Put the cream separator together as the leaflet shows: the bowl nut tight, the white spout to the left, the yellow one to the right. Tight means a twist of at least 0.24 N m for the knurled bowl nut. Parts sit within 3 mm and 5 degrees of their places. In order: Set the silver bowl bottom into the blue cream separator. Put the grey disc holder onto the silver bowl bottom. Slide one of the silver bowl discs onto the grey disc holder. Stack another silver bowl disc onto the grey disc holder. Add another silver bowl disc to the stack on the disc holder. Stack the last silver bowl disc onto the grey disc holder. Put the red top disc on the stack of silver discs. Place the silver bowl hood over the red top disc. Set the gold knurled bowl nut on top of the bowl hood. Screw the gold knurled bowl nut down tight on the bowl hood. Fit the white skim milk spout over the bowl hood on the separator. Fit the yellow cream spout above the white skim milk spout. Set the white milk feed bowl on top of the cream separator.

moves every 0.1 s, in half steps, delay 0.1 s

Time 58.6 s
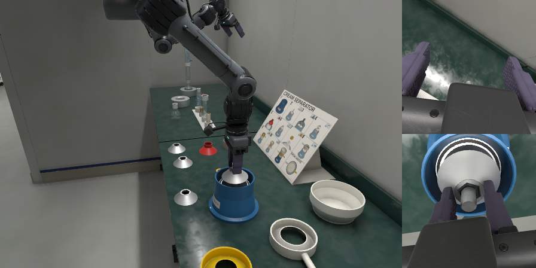C525 R527629448499600501520502402037e477506430 L551543676554575538558499419094e447550661

R500506500
R502506500
R502506500
R500506500
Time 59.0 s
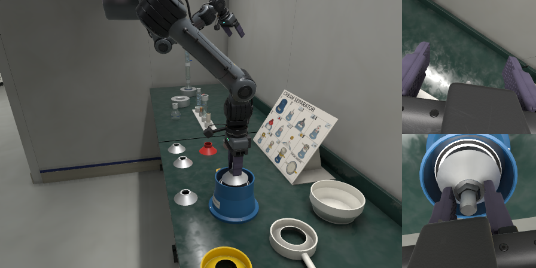C525 R527630448499600501520502402037e477508430 L551543676554575538558499419094e447550661

R500506500
R500506500
R502504500
R500504500
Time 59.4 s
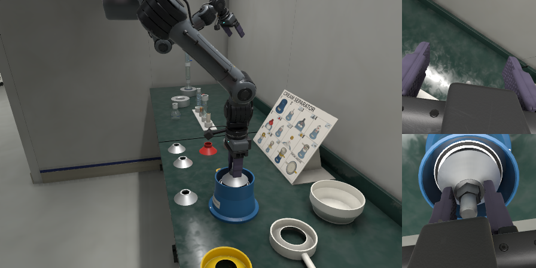C525 R527632448499600501520502402037e477509431 L551543676554575538558499419094e447550661

R500506502
R500508500
R500506500
R498506500
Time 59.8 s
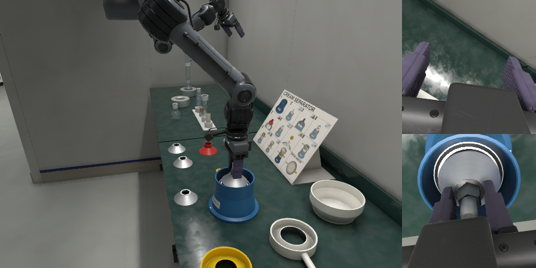C525 R527633448499600501520502402037e477510431 L551543676554575538558499419094e447550661

R498508500
R500508500
R500506500
R500506500
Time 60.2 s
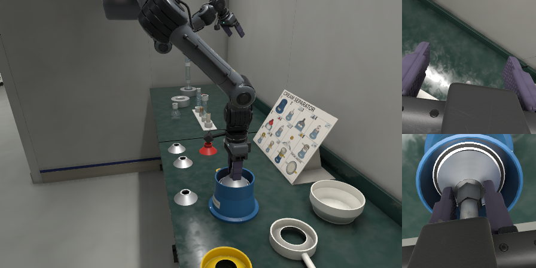C525 R527635448499600501520502402037e477511432 L551543676554575538558499419094e447550661

R500506500
R500500500
hold
hold
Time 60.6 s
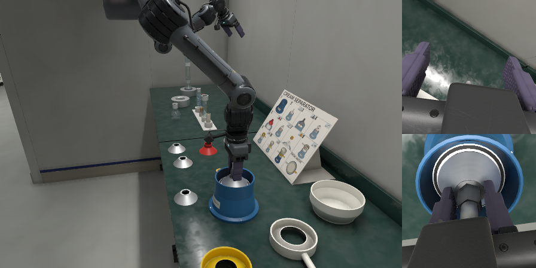C525 R527635448499600501520501402037e477511432 L551543676554575538558499419094e447550661

hold
hold
hold
R500500500500500500507
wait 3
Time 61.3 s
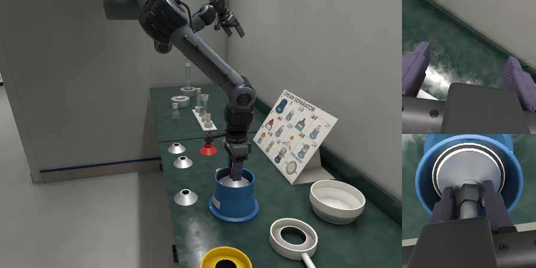C525 R527635448499600501520501402043e477511432 L551543676554575538558499419094e447550661

hold
hold
R500492500
R500484498
R499472496
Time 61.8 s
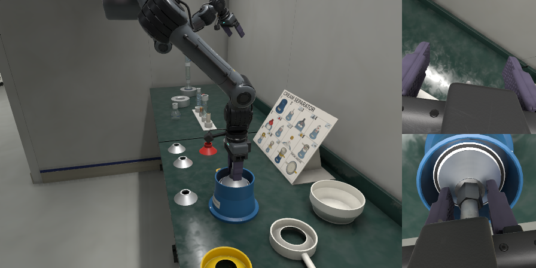C525 R527634448499600501520502402043e477511432 L551543676554575538558499419094e447550661

R498460499
R498446500
R493442504500498500500
R477454508
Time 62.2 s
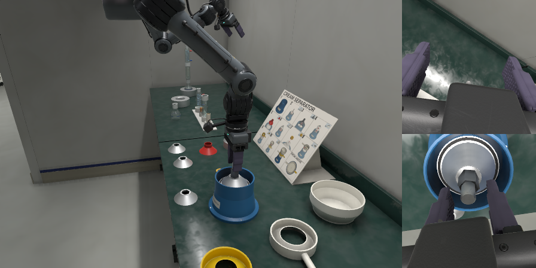C525 R527624448499600501521501402043e476504428 L551543676554575538558499419094e447550661

R462470512500498500500
R446484516500496500500
R437496518500494500500
R431502522
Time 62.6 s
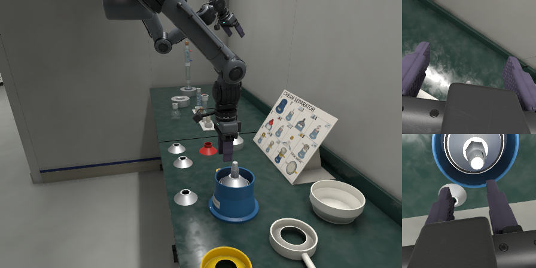C525 R517618451500600501523501403043e474493425 L551543676554575538558499419094e447550661

R431504522500496500500
R435514519500494502500
R440524517502494501500
R449536517502494500500
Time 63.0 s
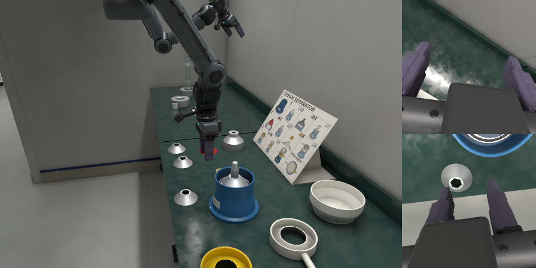C525 R502620455499600501527501404043e472489423 L551543676554575538558499419094e447550661

R456548513500494500500
R460556512500494500500
R462556514500494500500
R462556512500494500500
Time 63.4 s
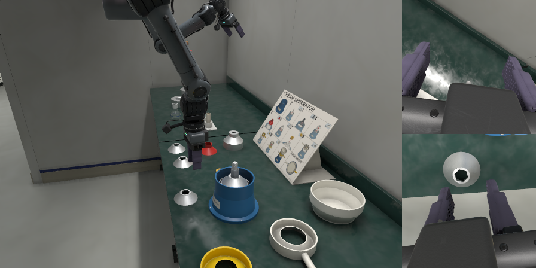C525 R492631459499600501531502405043e470496424 L551543676554575538558499419094e447550661

R466556511500494500500
R471558507500494500500
R479560507
R488558503
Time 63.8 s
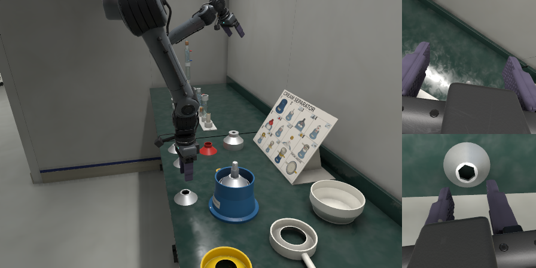C525 R485644461499600501535502406043e467506427 L551543676554575538558499419094e447550661

R494554501
R500546502
R501536504
R500524502
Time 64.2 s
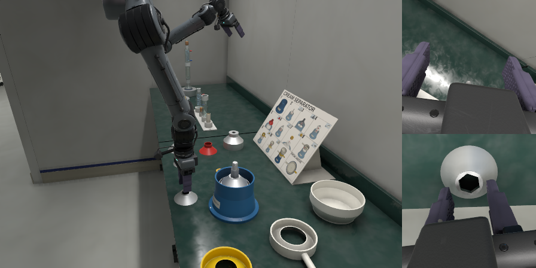C525 R484656462499600501535502407043e464519432 L551543676554575538558499419094e447550661

R500516498
R500508498
R500502500
hold
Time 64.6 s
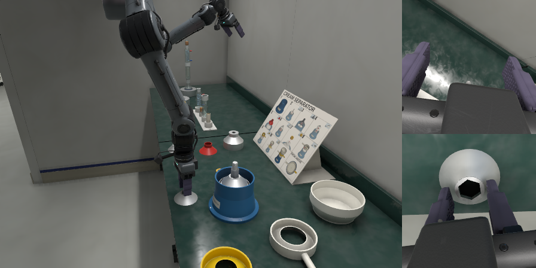C525 R484658461499600501535502407043e464520433 L551543676554575538558499419094e447550661

hold
R500502500
R502506500
R502508500
R500506500
R498504499
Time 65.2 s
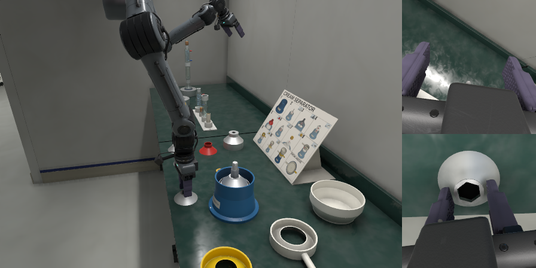C525 R485660461499600501535502406043e464522434 L551543676554575538558499419094e447550661

R500504498
hold
R500500500
hold
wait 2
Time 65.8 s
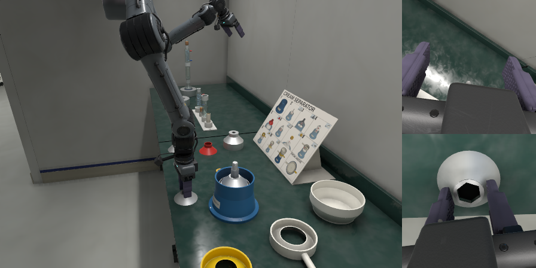C525 R484660461499600501535502406043e464522434 L551543676554575538558499419094e447550661

R500500500500500500497
R500500500500500500496
R500500500500500500508
hold
R500500500500500500497
hold
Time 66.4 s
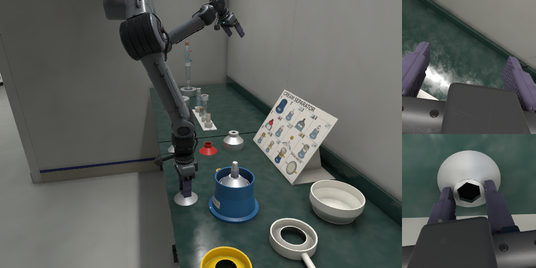C525 R484660461499600501535502406041e464522434 L551543676554575538558499419094e447550661

hold
hold
hold
R500502500500500500497
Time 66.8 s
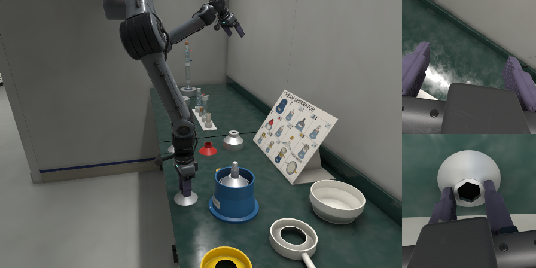C525 R484660461499600501535502406037e464522434 L551543676554575538558499419094e447550661

hold
hold
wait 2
R500494502
R500488500
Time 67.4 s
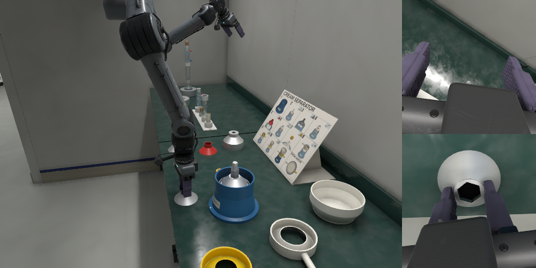C525 R484660461499600501535502406037e464522434 L551543676554575538558499419094e447550661

R500476498
R500466500
R500456500
R500448500
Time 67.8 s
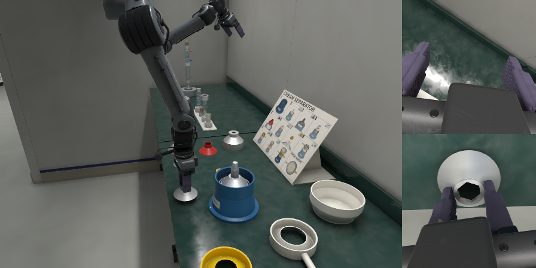C525 R484654461499600501535502406037e464518432 L551543676554575538558499419094e447550661

R498444500
R498446500
R502448500
R508450498
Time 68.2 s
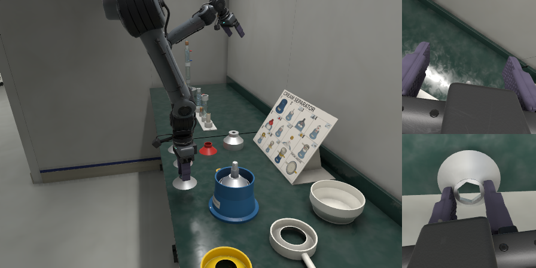C525 R484642461499600501535501406037e465507427 L551543676554575538558499419094e447550661

R515452496500502500500
R523454494500506500497
R529452493500506500500
R492512502500498500500
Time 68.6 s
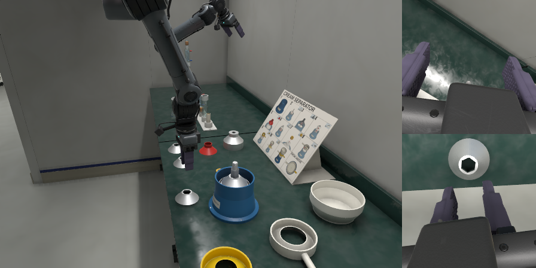C525 R488631460499600501533501406034e468497424 L551543676554575538558499419094e447550661

R479534505500496500496
R484518508500498502508
R503498497500500500497
hold
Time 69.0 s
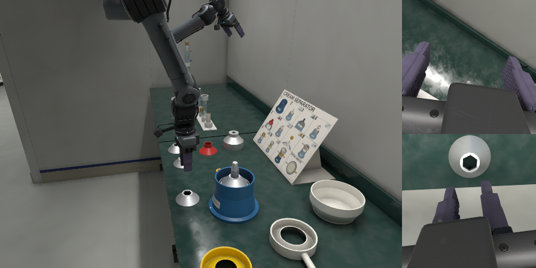C525 R487633461499600501534501406030e468499425 L551543676554575538558499419094e447550661

hold
hold
hold
R500502500500500500497
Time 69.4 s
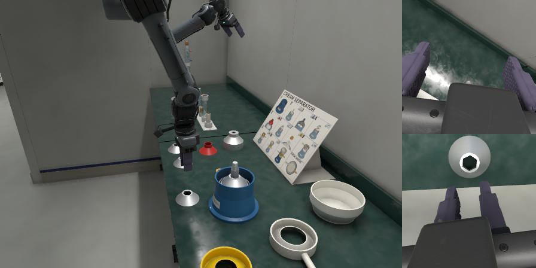C525 R486634461499600501534501406027e468499424 L551543676554575538558499419094e447550661

hold
R500500500500500500497
hold
R500500500500500500497
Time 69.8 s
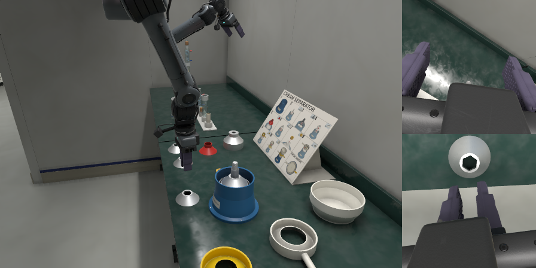C525 R486634461499600501534501406021e468499425 L551543676554575538558499419094e447550661

hold
R500500500500500500497
hold
R500500500500500500497
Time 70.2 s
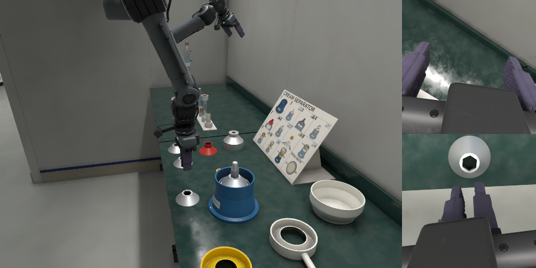C525 R486634461499600501534501406015e468499425 L551543676554575538558499419094e447550661

hold
R500500500500500500497
hold
R500500500500500500497
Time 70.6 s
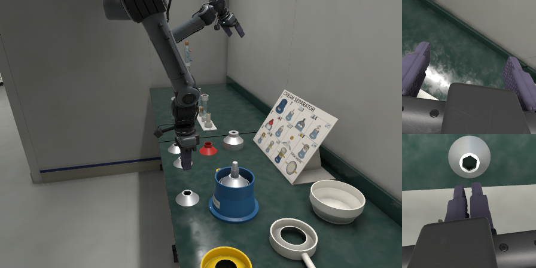C525 R486634461499600501534501406009e468499425 L551543676554575538558499419094e447550661

hold
R500500500500500500530
R500506500500502500500
R500514500500506500535
R500522500500512500500
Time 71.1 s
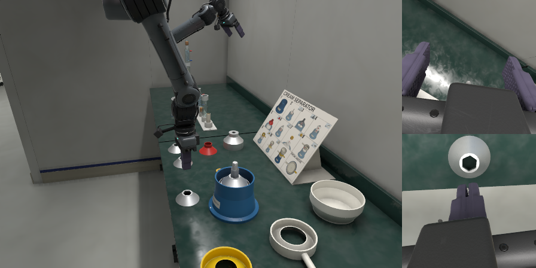C525 R486634460499600501533501406002e467499425 L551543676554575538558499419094e447550661

R500532498500516500530
R498542499500520500500
R498548499500524500500
R500550498500524500500
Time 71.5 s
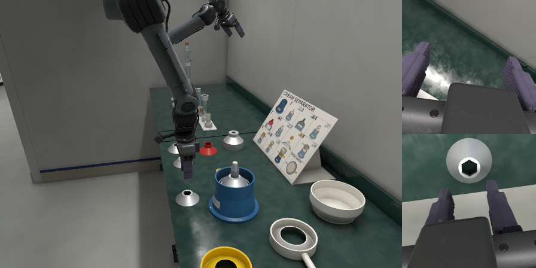C525 R486641460499600501522502402043e466506426 L551543676554575538558499419094e447550661

R500548498500518500500
R500544500500510500500
R500538502
R500530500
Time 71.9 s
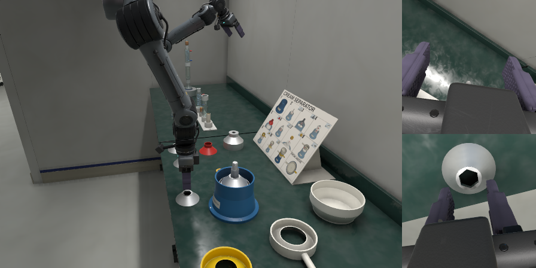C525 R486652460499600502508502400043e463515430 L551543676554575538558499419094e447550661

R500524500
R502518500
R500510500
R500504500
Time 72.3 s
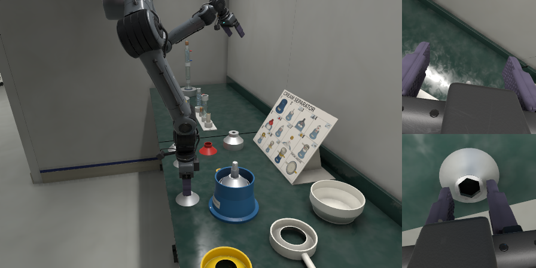C525 R486658460499600502508502400043e463520433 L551543676554575538558499419094e447550661

hold
hold
hold
R500502498
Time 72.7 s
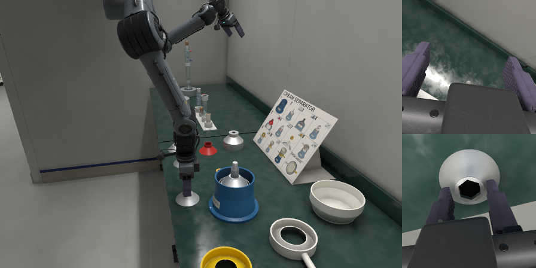C525 R486658460499600502508502400043e463521433 L551543676554575538558499419094e447550661

R498506499
R498508500
R500506500
R502504500
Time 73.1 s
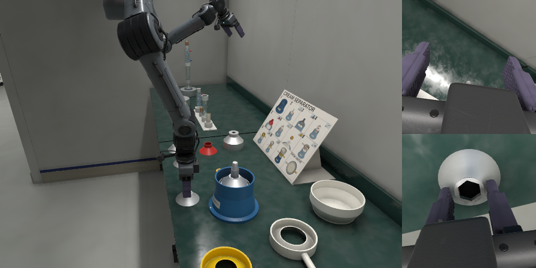C525 R486660460499600502508502400043e462522434 L551543676554575538558499419094e447550661

hold
hold
hold
R498500500
R498500500500500500497
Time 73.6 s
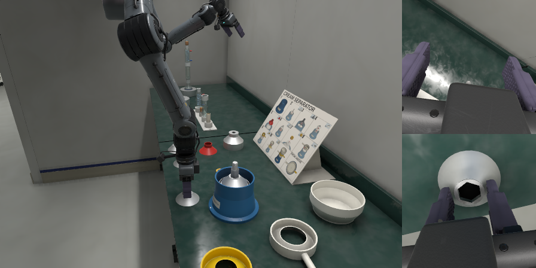C525 R486660460499600502508502400043e462522434 L551543676554575538558499419094e447550661

R498500500500500500509
hold
hold
R500500498500500500497
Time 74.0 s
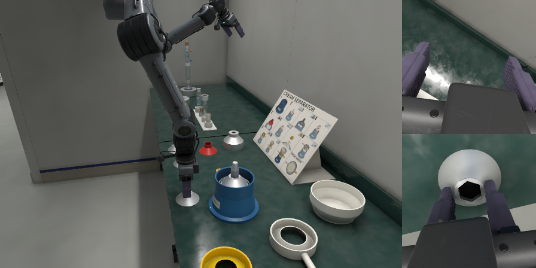C525 R485660460499600502508502400042e462522434 L551543676554575538558499419094e447550661

hold
hold
hold
R502500500500500500509
hold
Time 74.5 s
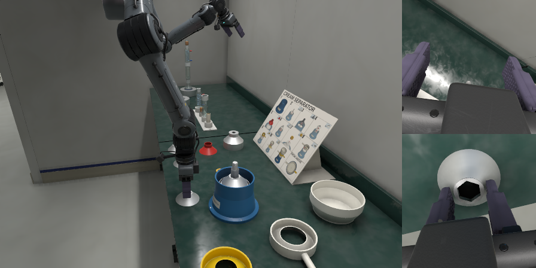C525 R486660460499600502508502400041e462522434 L551543676554575538558499419094e447550661

R500500502500500500497
R499500502500500500497
hold
R500500500500500500497
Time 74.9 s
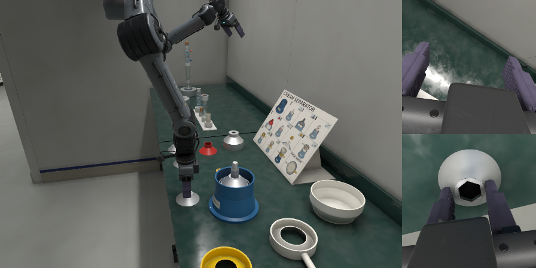C525 R486660460499600502508502400041e462522434 L551543676554575538558499419094e447550661

hold
R500500500500500500497
hold
hold
R500500500500500500509
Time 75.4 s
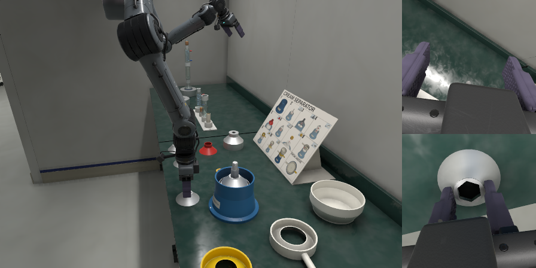C525 R486660460499600502508502400038e462522434 L551543676554575538558499419094e447550661

hold
R500500500500500500509
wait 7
R501498498
R500496498
R500496500
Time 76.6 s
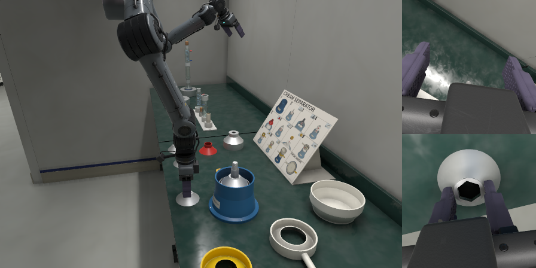C525 R486660460499600502508502400036e462522434 L551543676554575538558499419094e447550661

R500496500500500500497
R500500500
hold
R499502502500500500509
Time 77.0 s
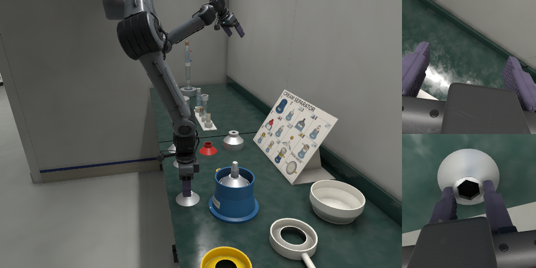C525 R486659460499600502508502400036e462521434 L551543676554575538558499419094e447550661

R500500500500500500497
hold
hold
hold
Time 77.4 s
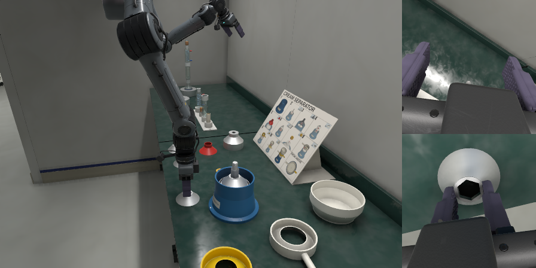C525 R485659460499600502508502400036e462522434 L551543676554575538558499419094e447550661

hold
R500500500500500500497
hold
R500500500500500500497
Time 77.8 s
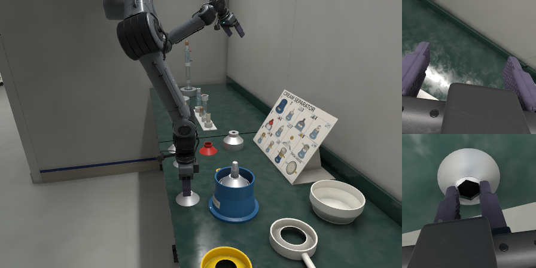C525 R485659460499600502508502400028e462522434 L551543676554575538558499419094e447550661

hold
R500500500500500500497
hold
R500500500500500500497
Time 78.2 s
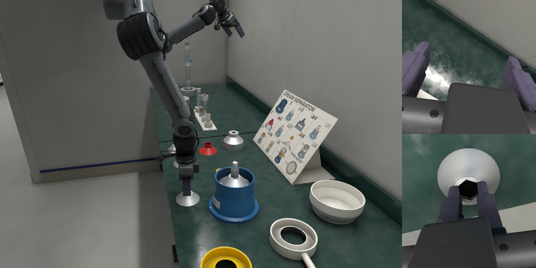C525 R485659460499600502508502400022e462522434 L551543676554575538558499419094e447550661

hold
R500500500500500500497
hold
R500500500500500500497
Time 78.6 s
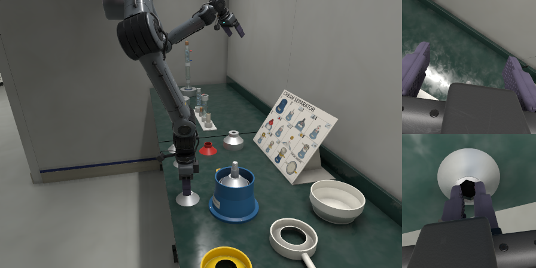C525 R485659460499600502508502400016e462522434 L551543676554575538558499419094e447550661

hold
R500500500500500500497
hold
R500500500500500500497
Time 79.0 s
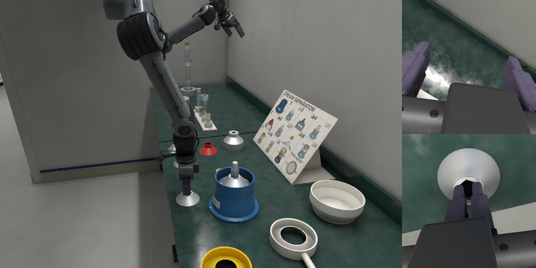C525 R485659460499600502508502400010e462522434 L551543676554575538558499419094e447550661

hold
R500500500500500500497
hold
hold
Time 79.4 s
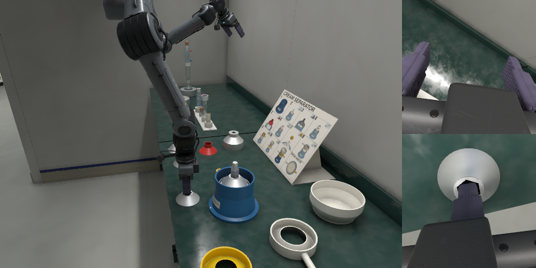C525 R485659460499600502508502400000e462522434 L551543676554575538558499419094e447550661

hold
R500500500500500500540
R500500500500500500540
R500500500500500500540
R500500500500500500540
R500500500500500500540
R500500500500500500540
R500500500500500500536
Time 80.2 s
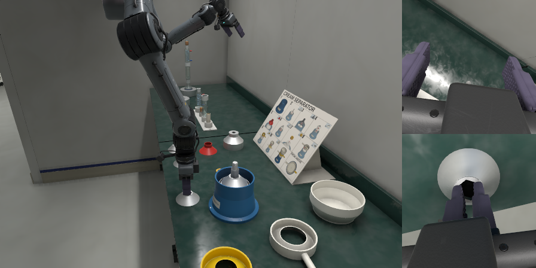C525 R485659460499600502508502400020e462522434 L551543676554575538558499419094e447550661

hold
hold
hold
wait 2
R502504500
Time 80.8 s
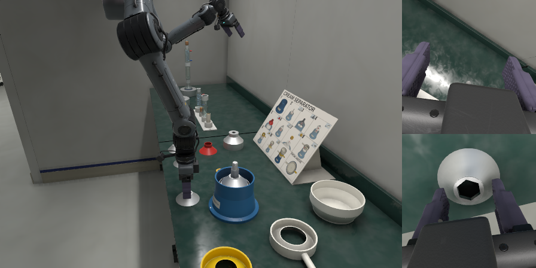C525 R485659460499600502508502400056e462522434 L551543676554575538558499419094e447550661

R502508500
R502508501
R502506501
R500504500
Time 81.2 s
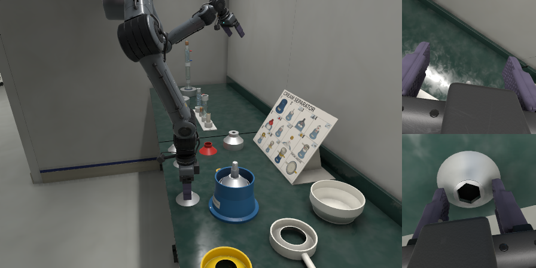C525 R486661460499600502508502400056e462523434 L551543676554575538558499419094e447550661

R500504500
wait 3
R500500500500500500494
hold
hold
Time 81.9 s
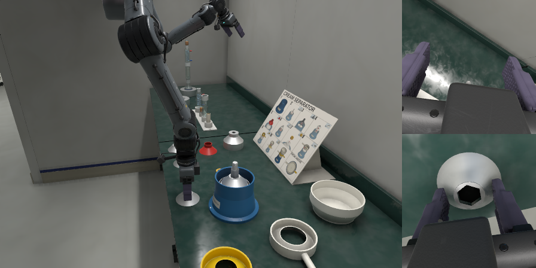C525 R486662460499600502508502400056e462524435 L551543676554575538558499419094e447550661

hold
R500500500500500500494
hold
R498502500500500500494
